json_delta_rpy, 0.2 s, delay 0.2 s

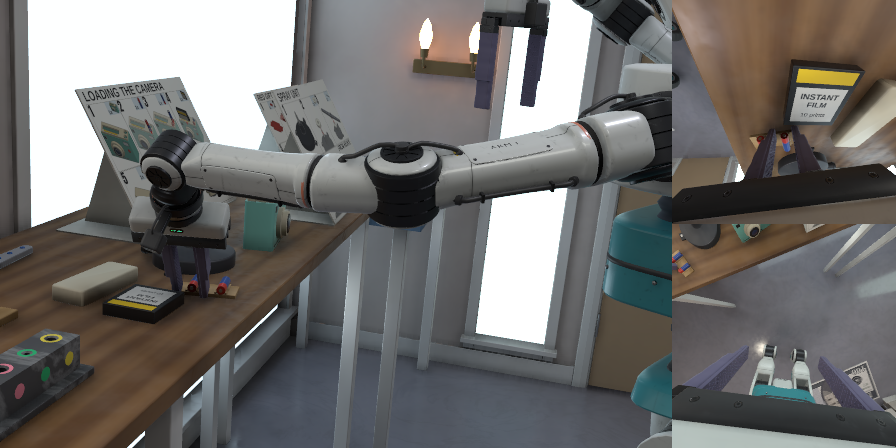R 370 43 311, 0 0 -100, 0 -100 0, 128. L 578 519 18, 36 -42 -84, 75 66 0, 29. Base. Camera -366 1238 430, 65 -71 -25, -72 -69 8

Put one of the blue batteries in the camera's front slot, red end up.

{"left": {"grip": 0.15}}
